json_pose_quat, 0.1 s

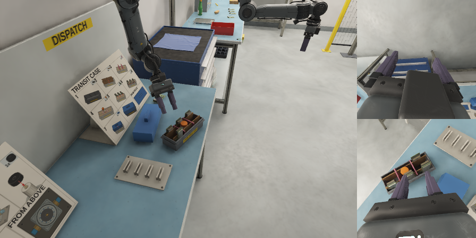R 39 -480 136, 56 -28 -78, -46 -89 0, 44. L 461 363 211, 0 0 -100, 0 -100 0, 94. Base. Camera 461 -1116 708, -39 66 -64, 86 50 -1
{"right": {"position": [0.039, -0.480, 0.136], "rotation": [0.077, 0.917, -0.224, 0.322], "gripper": 0.044}, "left": {"position": [0.461, 0.363, 0.211], "rotation": [0.000, -1.000, 0.000, 0.000], "gripper": 0.094}, "base": [0.000, 0.000, 0.000]}

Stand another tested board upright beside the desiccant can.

{"right": {"position": [0.022, -0.468, 0.135], "rotation": [0.078, 0.920, -0.277, 0.268]}}
